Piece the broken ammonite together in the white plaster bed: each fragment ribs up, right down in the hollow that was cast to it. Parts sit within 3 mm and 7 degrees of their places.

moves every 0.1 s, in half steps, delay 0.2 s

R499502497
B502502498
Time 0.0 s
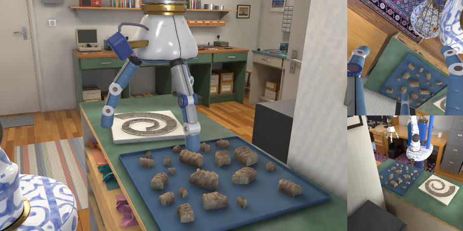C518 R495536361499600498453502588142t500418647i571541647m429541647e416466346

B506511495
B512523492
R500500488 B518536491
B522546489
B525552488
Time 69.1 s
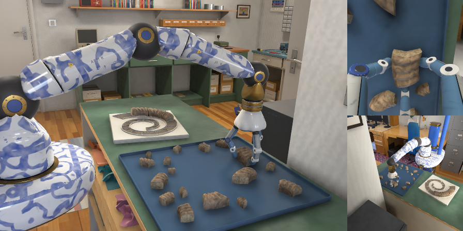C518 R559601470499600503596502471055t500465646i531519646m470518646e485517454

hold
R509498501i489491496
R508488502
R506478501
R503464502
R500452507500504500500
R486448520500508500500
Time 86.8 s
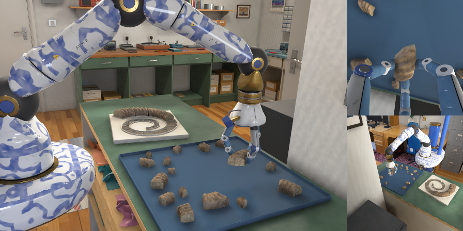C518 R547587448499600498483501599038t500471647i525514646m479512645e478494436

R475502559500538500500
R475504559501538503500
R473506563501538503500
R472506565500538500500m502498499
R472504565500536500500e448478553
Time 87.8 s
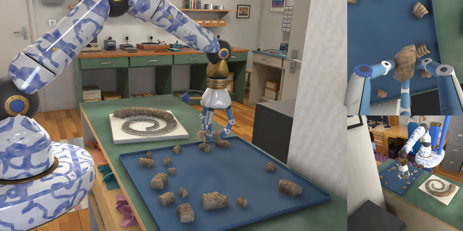C518 R531587481497600500550501587038t500471647i525514646m479512645e467490453

R472502560502538501500
R472504560502538501500
R469504561499536502500
R469502561499536502500
R471500562502538501500
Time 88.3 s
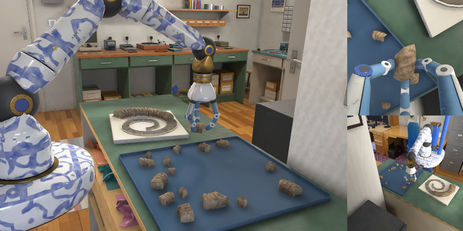C518 R523587498498600501577501564038t500471647i525514646m479512645e461491462

R470500564502538501500
R470502564500538500500
R472500565500536500500t501510496m500498500
R472498565500536500500e451516548
R472502565500538500500
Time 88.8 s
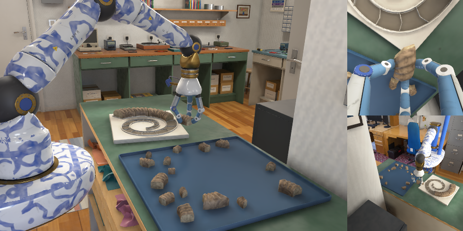C518 R513587517498600501596502529038t500471647i525514646m479512645e453494473

R473504566502538501500
R476504558502538501500
R478502550500538500500
R483502541500538500500
R488504528502536501500
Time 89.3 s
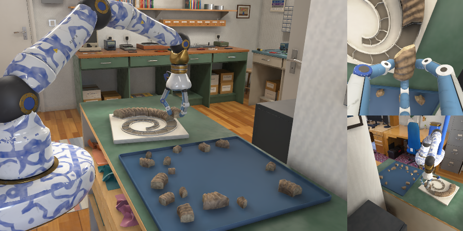C518 R506587532498600502600502497039t500471646i525514646m478511645e449500480

R495512516502530501500
R498522508500524500500
R502534501500514500500
R504540498
R502538497
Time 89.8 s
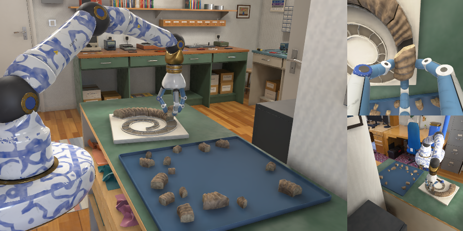C518 R502590540499600502594501466039t500471646i525514646m478511645e447505485

R502532497
R502518497
hold
R503502499
hold
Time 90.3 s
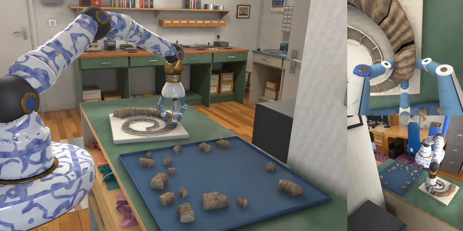C518 R502597539499600502594502465039t500471646i525514646m478511645e447507486

hold
hold
R501502498
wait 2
R503502499500502500500
hold
R503502499500500500500m501500500
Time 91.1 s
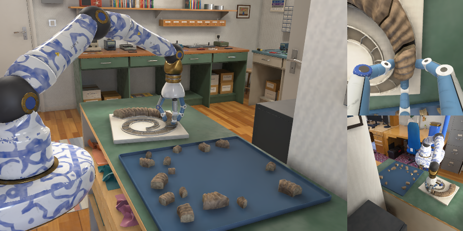C518 R502597539499600503594502465039t500471646i525514646m478511645e447506486

hold
R504504505
R503506506
R502508501
R501508498t500505498i495494498
Rt500499500i499500500m499500500
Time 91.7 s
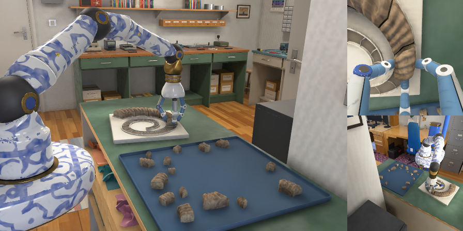C518 R502597540500600502594501465039t500471646i525514646m478512646e447507486

Ri501500500
Rt500499500i502501500m498501500
Rt500499500m498502500
Rt500499500i502500500
Rt500499500
Rm499500500
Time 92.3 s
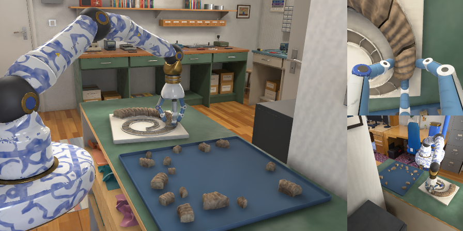C518 R501598540500600502594501465045t500468647i527515647m476514646e447507486

R502504501500498500500m498501500
R500504507500492500500m497502501
R500504512500488500500i500501500
R502504513500486500500
R502502508500490500500
R502502504500494500500
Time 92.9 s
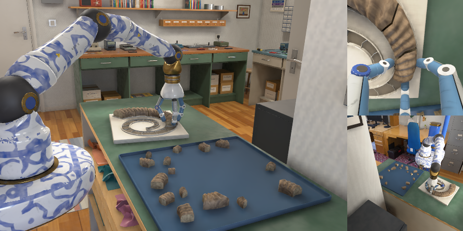C518 R501598542500600502596501472048t500468647i528517647m472516647e447509487

R504502500502500501500
R504502498502504501500i501499500m502499499
R505496496500506500500
R503486495i500499500
R503476495m502499499
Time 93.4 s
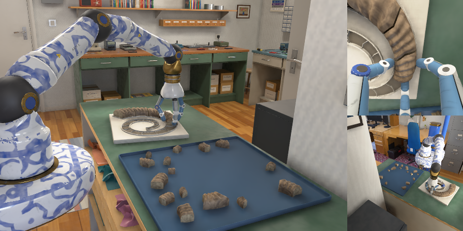C518 R501597543500600503596501472049t500468647i528516647m472516647e447508487

R502472492499502502500
R503478495m501500500
R504490498m499501501
hold
hold
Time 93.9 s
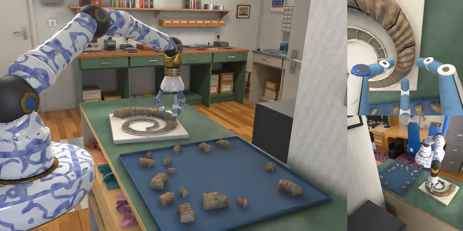C518 R501591542499600502596501471048t500468647i528516647m473515646e447505485

R504486493500502500500t500498500i502501500m498501500
R505472484500504500500
R510478467500510500500
R517494447500518500500
R518504425499524502500e467464490
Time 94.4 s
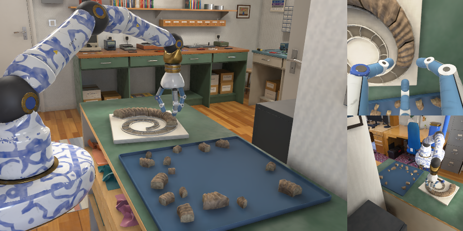C518 R502587538500600503594501467052t500466647i530517647m471517647e446501483

R519506407499530502500e465460484
R522504399500532500500e469458477
R525504394500534500500e473460475
R525502390499536502500
R524502387497536501500
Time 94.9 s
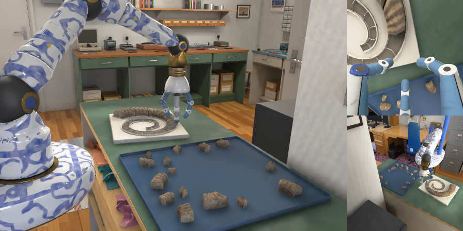C518 R506587516501600504584501445052t500466647i530517647m470517647e444493477

R521502388497534501500
R519502388499534502500
R519504391499534502500
R520504394497536501500
R521504392497536501500
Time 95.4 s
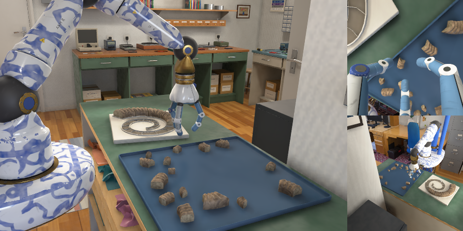C518 R511587485501600504561502421052t500466647i530517647m470517647e445484467

R519502391499534502500e485480482
R523500393499534502500
R525498394497536501500
R526500392498536499500
R525502390498534499500
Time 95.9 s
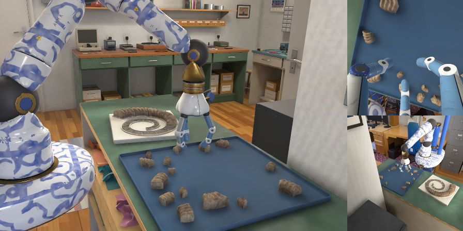C518 R516586456502600503531502405052t500466647i530517647m470517647e450481459

R525504390499534502500
R527506391499534502500
R527514398498532499500
R524522412498528499500
R520526430498522499500
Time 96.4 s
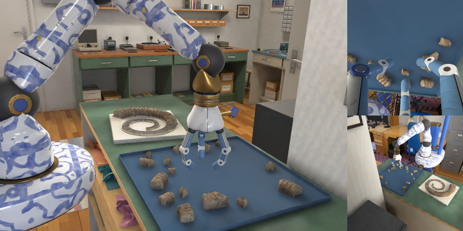C518 R522587423502600502496502400052t500466647i530517647m470517647e463484449

R518528446497518501500
R513528466498512499500
R509524480498506499500
R508516491
hold
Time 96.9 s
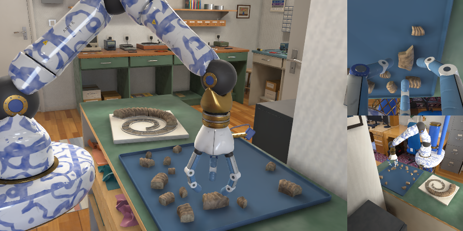C518 R524593410502600501482502402052t500466647i530517647m470517647e470488445

hold
hold
hold
R505502499
hold
R508502498
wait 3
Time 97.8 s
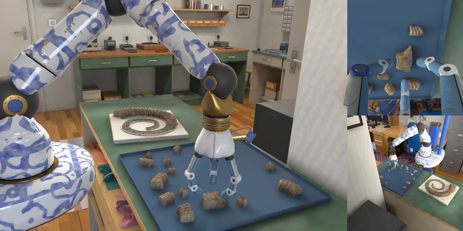C518 R524594410503600501481501402052t500466647i530517647m470517647e471489445

R503514502500502500500
R502526504500504500500e476488525
R504532500
R505532499
R505524499
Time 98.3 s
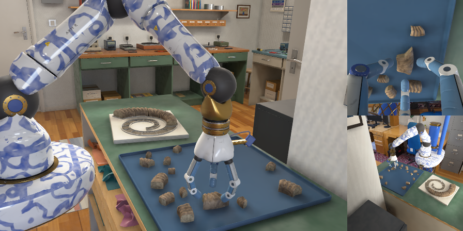C518 R524597411503600501480502402052t500466647i530517647m470517647e472491446

R505516499
hold
hold
Rt500503500i497499500m503498500
Rt500505500i495498500m505497500
Rt500505500
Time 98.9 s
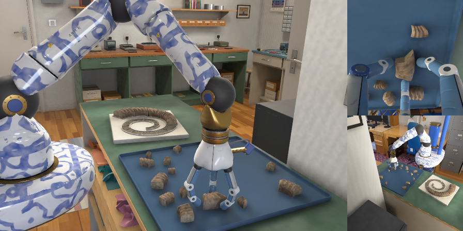C518 R524601410503600501480501402052t500466647i530517647m470517647e474493446

Rt500505500i495497500m505497500
Rt500505500i495497500m505497500
R505504499t500500499i499499500
Rt500499500m505497500
Rt500503499i497498499m502499499
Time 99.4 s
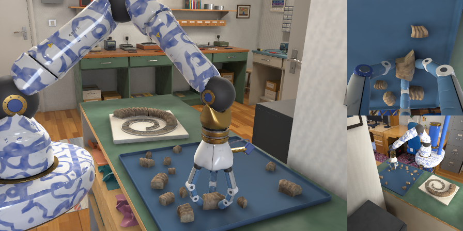C518 R524601410503600501480501402040t500471647i525515647m477513647e474493446

Rt500508499i492495497m505497498
Rt500511497i487492495m508495496
Rt500509498i489492496m507496497
Rt500507497i489491495
Rt500507497m507498497
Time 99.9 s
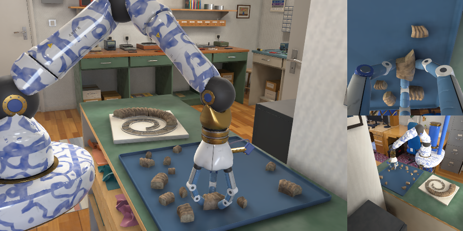C518 R524601410503600501480501402035t500473647i524515647m480510646e474493446

R505502499t500508497i489490495
R505500499
R504498500i489490495m507499497
R504490500
R504480500i488489495m508499498
R502466504t500509497
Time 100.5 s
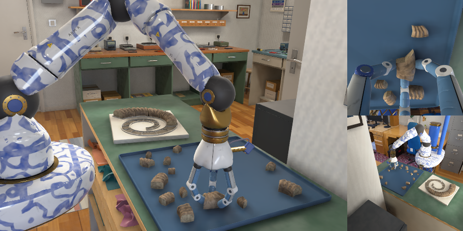C518 R524601411503600501480501402035t500473646i524515647m481510645e474493446

R501456510500498500500i488489494m508498497
R497452529500494500500t500510496i486489493m508497496
R495458548499490502500m508497497
R489476570499486502500m508498497
R485492586499482502500
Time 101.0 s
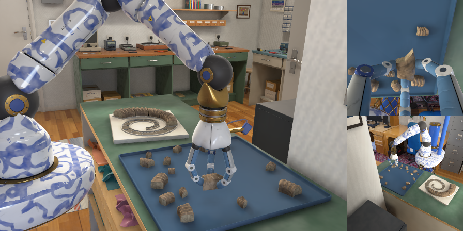C518 R522588417503600501484501401034t500473646i525514647m482510645e465486448

R483500597501480503500
R485502602502480501500
R485502602500478500500e423478541
R481500605500478500500e423482541
R483500606502478501500
